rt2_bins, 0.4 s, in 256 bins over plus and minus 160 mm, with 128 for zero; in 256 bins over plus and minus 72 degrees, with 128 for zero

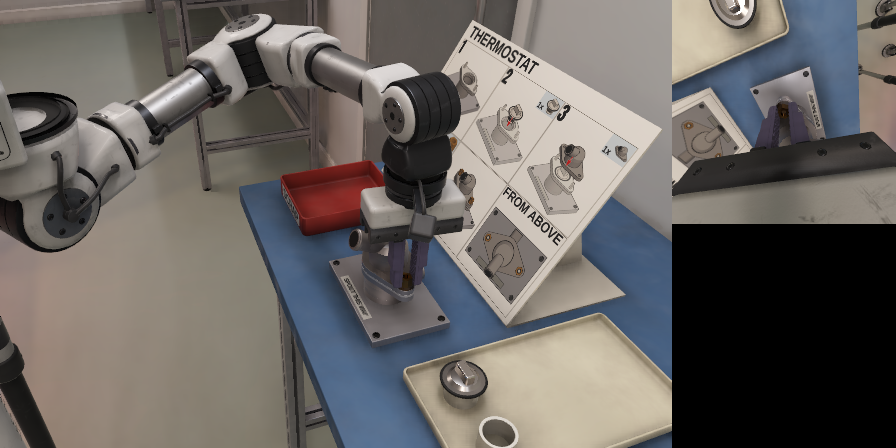R 602 -249 83, 0 -1 -100, -95 32 -1, 14. Camera 231 -688 568, 42 69 -58, 86 -52 0

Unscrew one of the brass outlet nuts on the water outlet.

0 128 128 128 128 128 215 233
